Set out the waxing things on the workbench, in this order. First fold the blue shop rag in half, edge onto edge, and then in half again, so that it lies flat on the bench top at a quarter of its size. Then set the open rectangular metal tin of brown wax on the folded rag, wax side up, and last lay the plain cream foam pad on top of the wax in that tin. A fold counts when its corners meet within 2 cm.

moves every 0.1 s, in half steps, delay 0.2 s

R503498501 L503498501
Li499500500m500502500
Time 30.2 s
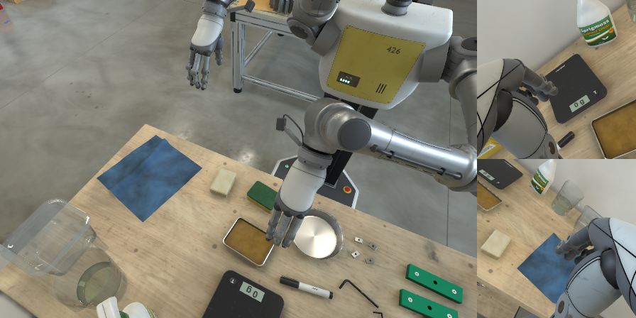C554 R482621419500600500455500411104t509490633i525612635m507613635r489613631e549531400 L527640315500600500545500589104t509510633i525388635m506387635r489387631e624603322

Li497500500m499521498r499511501
Li494500500m498547484r499545493
Li493500500m500557458r500563468
Lm501540455r501552444
Lm502516469r502523451
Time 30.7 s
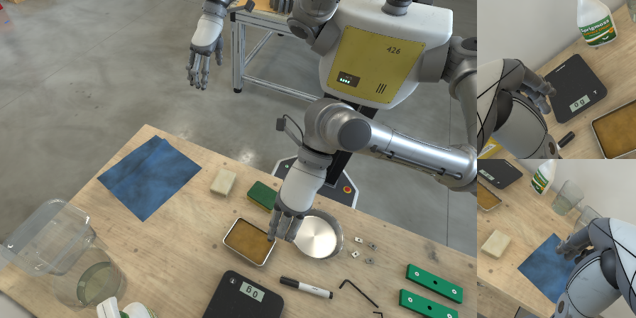C554 R482621418500600500455500411104t509490633i525612635m507613635r489613631e549531400 L527640315500600500545500589087t509510633i520388635m505425625r487420629e624602322

Lm501504488
Lm500501493r500499492
Lt500498501i499501500m500500495
R497506493t501503501i500497501m500496500r500496500 L496502506502500504500t501494501i500504501r500500499
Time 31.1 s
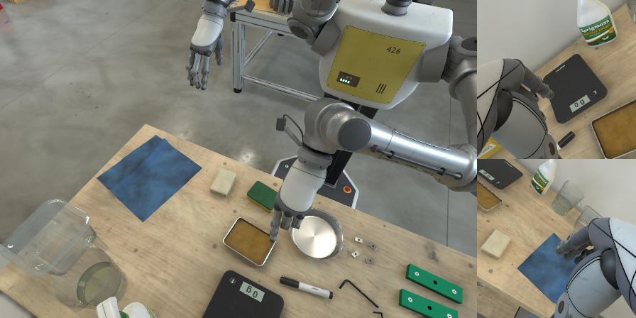C554 R482621419500600500455500411104t509490633i525612635m507613635r489613631e549531400 L527640315500600500545500589073t509510633i517389635m507453584r489457572e624602322

R486518478500502500500t501507501i500493501m500493500r500493500 L486506513506502508500t502491501i500506501
R475534461500506500500t502510500i500490500m500490500r500490500 L475512517508504514500t502490500i500507499
R464544446500508500500t502510500i500490499m500490500r500490500 L466516521512506519500i500504499
R457552436498508501500t502509500i500491499m500489500r500490500 L459520526515506524500i500503498
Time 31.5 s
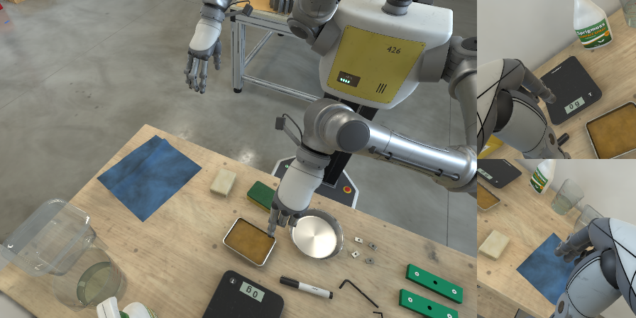C554 R480624415500600500454500411095t510495634i525606636m507607635r489607631e548533398 L525641317496600503546499589062t510503634i517398637m507453581r489457571e624604322

R455556430499508503500t501509500i500491500m500489500r500490500e480554459 L454522530516508526500t501498499i500504499
R454558428499508503500t502510500i500491500m500489500r500489500e481556460 L452524531516508526500t501495500i500508500
R453560426499508503500t502510500i500490500m500490500r500489500e481560460 L452522531518508527500t502491500i500510500
R451560427499508503500t502510500i500490500m500490500r500489500e479562461 L452522531518508527500t502490500i500511500
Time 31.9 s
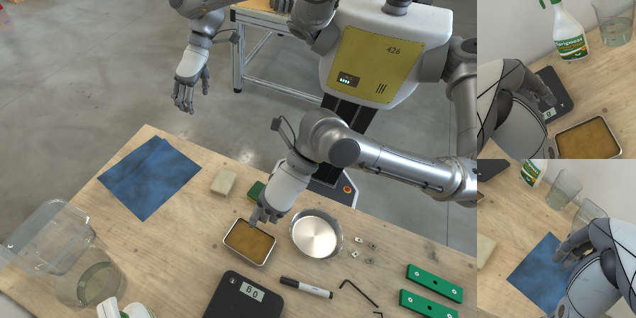C554 R469637399501600500448501415066t512509634i525592635m506591635r489592631e543546388 L513646323479597515551498586050t511496634i517406635m507453581r489457571e622614323

R451560427499508503500t501508500i500495500m500495500r500495500e480564463 L452524531516506528500t502489500i500510500
R453560426498510501500t500503500i500495500m500496500r500496500e480564467 L452526531516506528500t502489500i500505500
R453560426498510501500t500502500e478566470 L452526531516508528500t502491500i500505500
R453560426499508503500t500505499i500496499m500497499e477566473 L451524532516508528500t499499500i500506499m500500499
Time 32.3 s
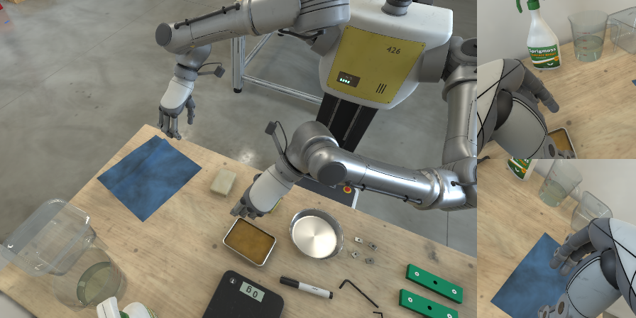C554 R459651384501600501443501418047t513519634i525583635m506582635r489583631e538558381 L502651330462588528556498583031t513482634i517418636m507453581r489457571e620625325

R453560426499508503500t500501500i500499500m500499500e476570475 L451526532517508530500t500489498i501518497m500500497r500499497
R456564434497508503500t500503500i500498500m500499500e476568480 L449532533519506529500t500501500i500501500m500499500r501500500
R465570443497508503500t500499501i500501501m500501501e475568482 L445538534519506529500t500501500i500497501m500500501r500500501
R474568459499506503500t500499500e478562485 L439544539518504527500t499503501i499492501
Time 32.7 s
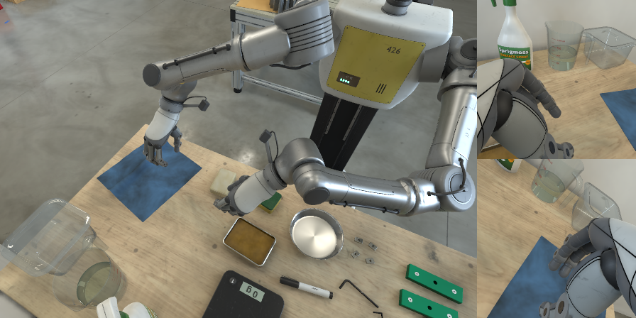C554 R449664369501600501438501422042t514522634i525580635m506580635r489581631e533571376 L490657337448575541561499579017t515474633i517430634m507453579r489456570e617637331

R484562474e478556490 L430554545517502525500
R493552488e484544494 L435554545513500520500
R498542494 L445548539512498517500
R503532497 L460538528510498513500
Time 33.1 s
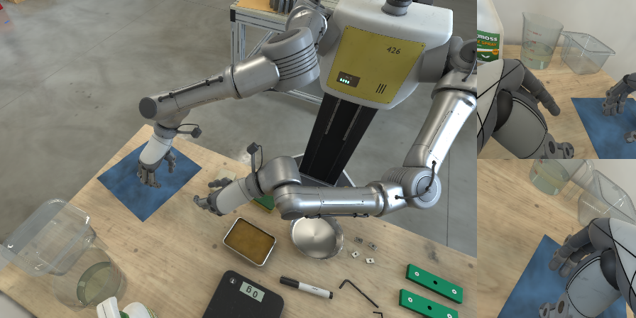C554 R444678362501600501436501423044t514521634i525581636m506581636r489581631e529582374 L475667345438561550563500578024t514477634i516422635m507453580r489456571e609649341

R504522498 L472526521507498510500
R503512501 L486516513503498507500
hold
hold
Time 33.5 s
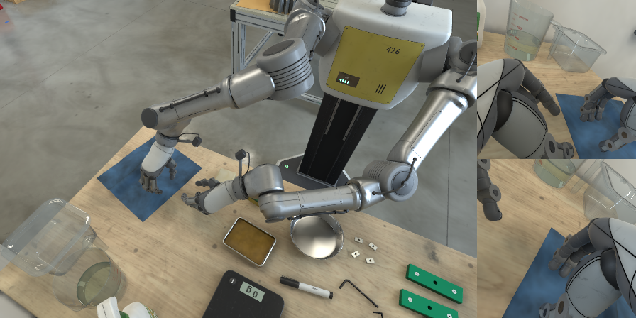C554 R444683362500600500436501423044t514521634i525581636m506581636r489581631e528586373 L468673349434553553563500578024t514477634i516422635m507453580r489456571e604653348

hold
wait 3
R505496502 L506494504
hold
R505496502
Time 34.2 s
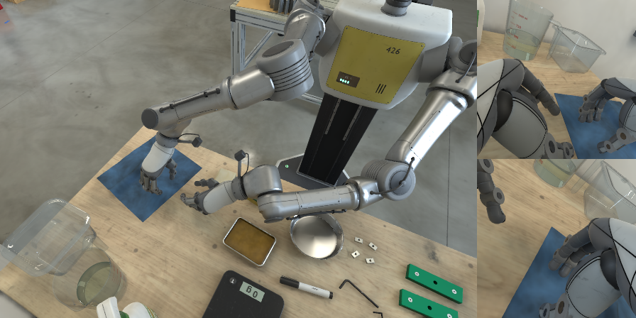C554 R444684362500600500436500423044t514521634i525581636m506581636r489581631e528586373 L468673350433553553562500578024t514477634i516422635m507453580r489456571e604654348

hold
hold
hold
R502500499
R502502495 L505496502
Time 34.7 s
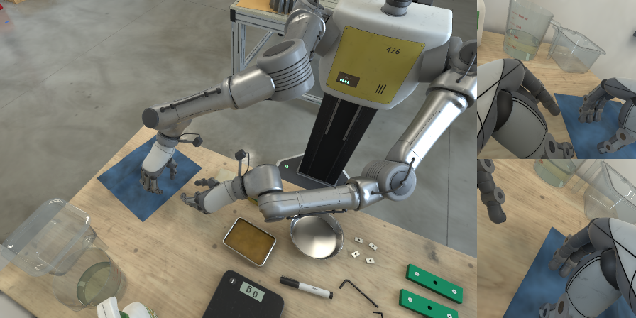C554 R444683362500600500436500423044t514521634i525581636m506581636r489581631e528586373 L468673350433553553562500578024t514477634i516422635m507453580r489456571e604654348

R502506495
R504508498
R503510503
R503510503
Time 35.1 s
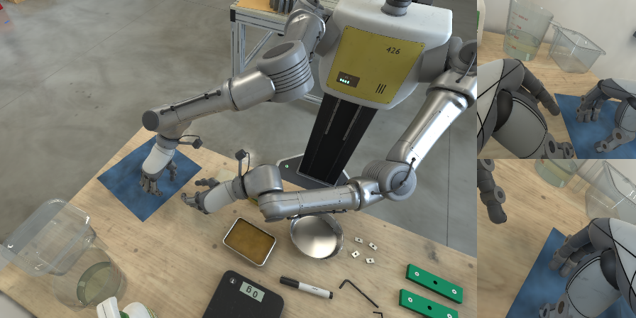C554 R444685361500600500436500423044t514521634i525581636m506581636r489581631e528587373 L468673350433553553562500578024t514477634i516422635m507453580r489456571e604654348

R503508501
R503508501
R503508501
R503510501
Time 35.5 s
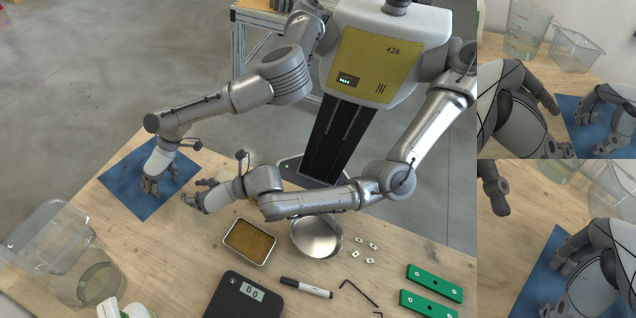C554 R444687361500600500436500423044t514521634i525581636m506581636r489581631e527589373 L468673350433553553562500578024t514477634i516422635m507453580r489456571e604654348

R503512501
R503498501500500500500i500501500
Rm500501500
hold
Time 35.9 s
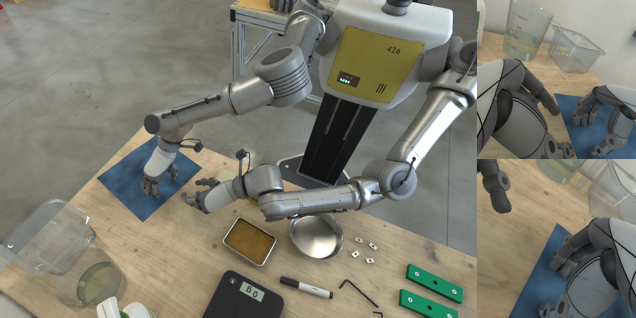C554 R444688361500600500436499423044t514521634i525580636m506581635r489581631e527590373 L468673350433553553562500578024t514477634i516422635m507453580r489456571e604654348

R503498503
hold
hold
hold
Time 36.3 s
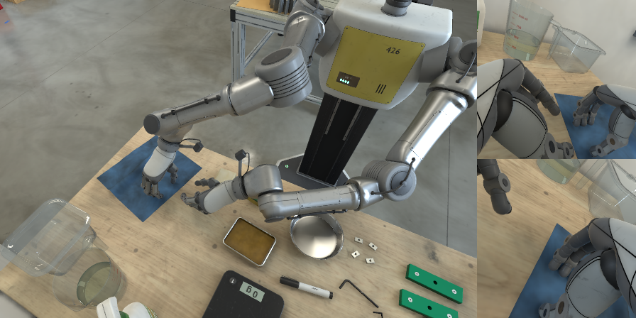C554 R444688361500600500436500423044t514521634i525581636m506581635r489581631e527590373 L468673350433553553562500578024t514477634i516422635m507453580r489456571e604654348

R503500501
R503504501
R503506503
R503508503
hold
R503506501
hold
Rt500501500i500498500m500499500r500498500
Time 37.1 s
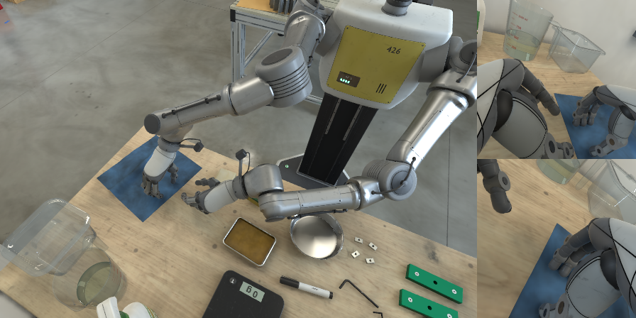C554 R444688361500600499436499423044t514521634i525581635m506581635r489581631e527590373 L468673350433553553562500578024t514477634i516422635m507453580r489456571e604654348

Rt501504500i500495500m500496500r500495500
Rr500495500
Rt501504500i500495500m500496500r500495500
Rt501504500i500495500m500496500r500495500
Ri500495500m500496500r500495500
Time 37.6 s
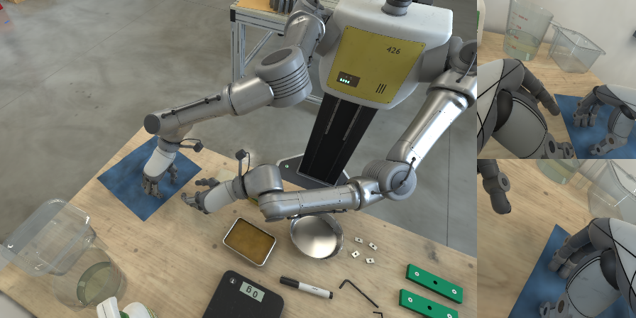C554 R444688361500600499436499423039t514523634i525578635m506578635r489576631e527590373 L468673350433553553562500578024t514477634i516422635m507453580r489456571e604654348

Rt501504500i500495500m500496500r500495500
Ri500495500m500496500r500495500
Rt501504500i500495500m500496500r500495500
Rt501504500i500495500m500495500r500495500
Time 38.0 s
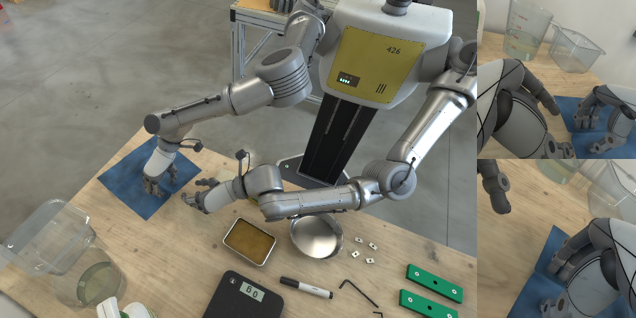C554 R444688361500600499436499423031t515526634i525574635m506573635r489570631e527590373 L468673350433553553562500578024t514477634i516422635m507453580r489456571e604654348

Rt501504500i500495500m500495500r500495500
Rt501504500i500495500m500495500r500495500
Rt501504500i500495500m500495500r500495500
Rt501504500i500495500m500495500r500495500
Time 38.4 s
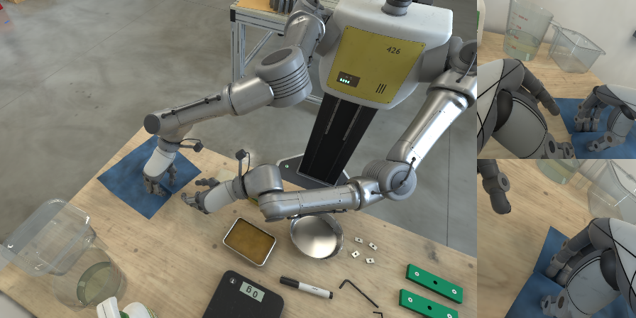C554 R444688361500600499436499423021t515530634i525568635m506566635r489562632e527590373 L468673350433553553562500578024t514477634i516422635m507453580r489456571e604654348

R503506503t501504500i500495500m500495500r500494500
Rt501504500i500495500m500495500r500494500
Rt501505500i500495500m500495500r500494500
Rt501505500i500495500m500495500
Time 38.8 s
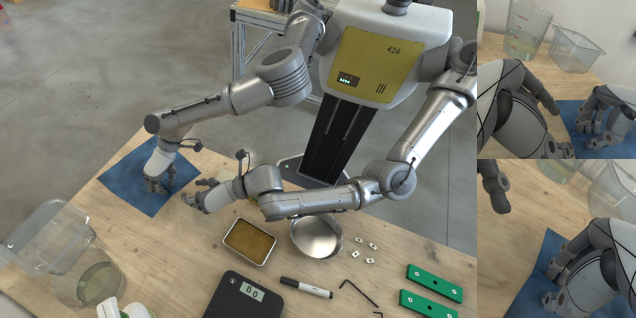C554 R444688361500600500436500423010t516534634i525561635m506560635r489555632e527590373 L468673350433553553562500578024t514477634i516422635m507453580r489456571e604654348

Rt501505500i500495500m500495500
Rt501505500i500495500m500495500
Rt501505500i500495499m500495500
R504506500t501506500i500496499
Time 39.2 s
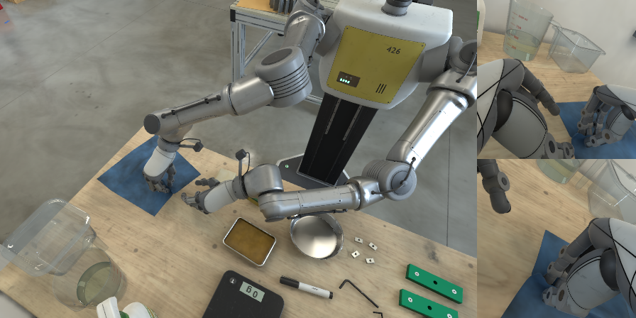C554 R444688361500600500436500423000t517539635i525555636m506554636r489552632e527590373 L468673350433553553562500578024t514477634i516422635m507453580r489456571e604654348

Rt501514496i498493498m500496498
Rt503527489i496486494m499492495
Rt505537482i494480490m499488493
Rt505536483m499488494
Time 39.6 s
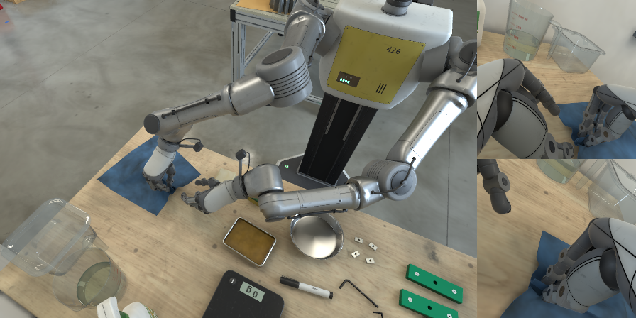C554 R444688361500600500436500423000t517540635i525553635m507553636r489552632e527590373 L468673350433553553562500578024t514477634i516422635m507453580r489456571e604654348

R503504501t504535483
Rt504535483
Rt504535483
Rt504535483
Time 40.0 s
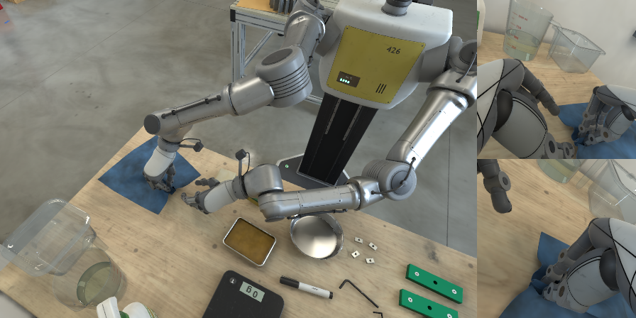C554 R444688361500600500436500423000t517542635i526553635m504551635r489551631e527590373 L468673350433553553562500578024t514477634i516422635m507453580r489456571e604654348

R504502500t504535483
R507492501t504535483 L496502506
R510480502498498501500t504534483 L489508509e483488507
R513462505498494501500t504534483 L482514514e477480508
R516452506500492500500t504534483 L479516518e471478513
R518452506500494500500t504534483 L476518521e466480521
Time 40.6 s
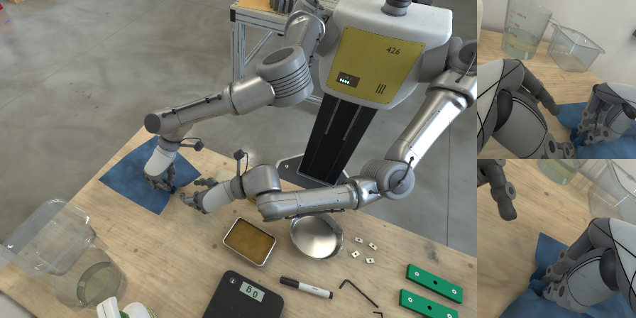C554 R445687361500600500436500423000t517542635i526553635m504551635r489551631e528589372 L466674351434553553562500578024t514477634i516422635m507453580r489456571e603653349

R515458504500496500500t504534483 L473516523e462480527
R511468504500496500500t504534483 L470514522e458482533
R508478503t504534483 L469510524e456486539
R505488502500498500500t504534483 L473504523e460490539
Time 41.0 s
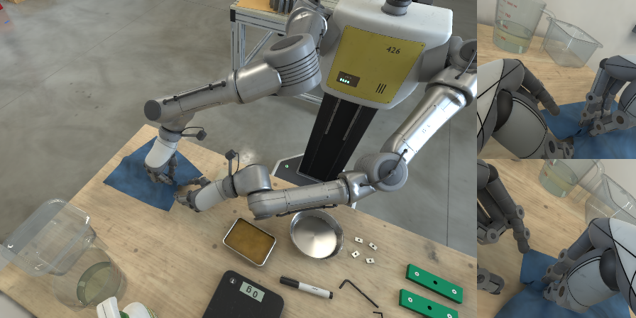C554 R448677362500600499440499420000t517542635i526553635m504551635r489551631e532581373 L459679355434553553563500578024t514477634i516422635m507453580r489456571e594647353

Rt504534483 L478502520e468492538
Rt504534483 L487500514e473494529
Rt504534483 L492498512
Rt504534483 L499498507
